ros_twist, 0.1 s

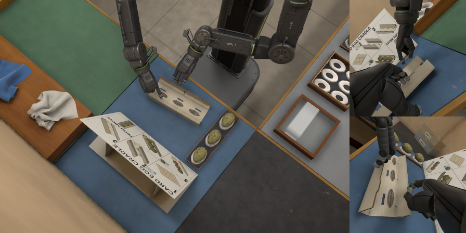R 504 -42 50, 0 0 -100, 35 94 0, 0, tips 27 66 79, 24 92 102, 5 34 54, -8 32 49, -18 31 46. L 381 12 72, 11 0 -99, -99 -3 -11, 56, tips 13 -5 104, 18 -73 105, 3 -73 105, -11 -74 102, -23 -76 91. Base. Camera 890 391 1419, -24 -20 -95, -64 77 1

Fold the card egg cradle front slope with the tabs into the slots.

right_twist: {linear: {x: -0.004, y: 0.000, z: 0.003}, angular: {x: 0.00, y: 0.00, z: 0.00}}
right_gripper: {position: 0.000}
right_thumb: {thumb_x: 0.000, thumb_y: 0.000, thumb_z: 0.000}
right_index: {index_x: 0.000, index_y: 0.000, index_z: 0.000}
right_middle: {middle_x: 0.000, middle_y: 0.000, middle_z: 0.000}
right_ring: {ring_x: 0.000, ring_y: 0.000, ring_z: 0.000}
right_little: {little_x: 0.000, little_y: 0.000, little_z: 0.000}
left_twist: {linear: {x: 0.000, y: 0.000, z: 0.000}, angular: {x: 0.00, y: 0.00, z: 0.00}}
left_gripper: {position: 0.056}
left_thumb: {thumb_x: 0.000, thumb_y: 0.000, thumb_z: 0.000}
left_index: {index_x: 0.000, index_y: 0.000, index_z: 0.000}
left_middle: {middle_x: 0.000, middle_y: 0.000, middle_z: 0.000}
left_ring: {ring_x: 0.000, ring_y: 0.000, ring_z: 0.000}
left_little: {little_x: 0.000, little_y: 0.000, little_z: 0.000}
cmd_vel: {linear: {x: 0.000, y: 0.000}, angular: {z: 0.00}}
